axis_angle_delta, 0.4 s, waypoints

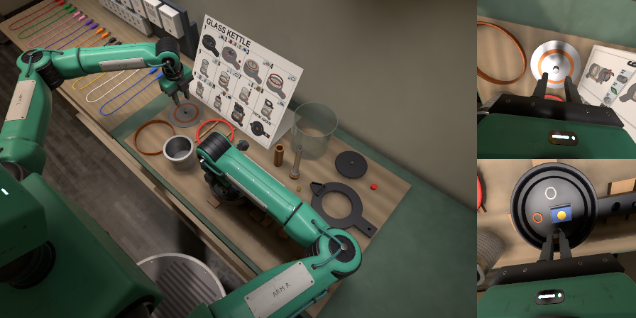R 465 -4 60, 0 0 -100, -3 -100 0, 13. L 619 335 85, -1 0 -100, 100 -4 -1, 34. Base. Camera 217 -350 916, 35 37 -86, 66 -75 -6

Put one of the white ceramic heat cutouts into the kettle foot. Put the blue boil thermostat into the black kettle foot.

right position: 0.0 0.0 -1.8; rotation: 0.59 -0.81 -0.06 0.1; gripper: 0.0
left position: 0.1 0.1 -0.4; rotation: 0.28 -0.96 0.01 0.2
base: 0.0 0.0 0.0
